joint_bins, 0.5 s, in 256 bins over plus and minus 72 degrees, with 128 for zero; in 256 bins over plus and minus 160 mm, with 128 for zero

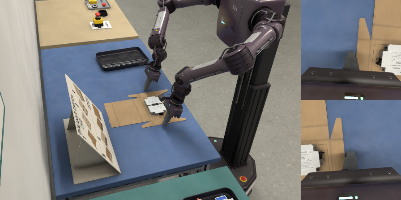R joints 66 41 -99 96 -52 -36 -42, 495 -160 24, 34 -2 -94, -4 -100 0, 0. L joints 85 34 -125 96 -41 -25 -35, 505 160 25, 34 -1 -94, -4 -100 0, 0. Torso joints 855. Base. Camera 999 1229 1029, -29 -75 -59, -94 33 4

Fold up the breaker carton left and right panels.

126 125 127 125 130 127 127 0 125 125 128 125 129 127 129 0 128 128 128 128
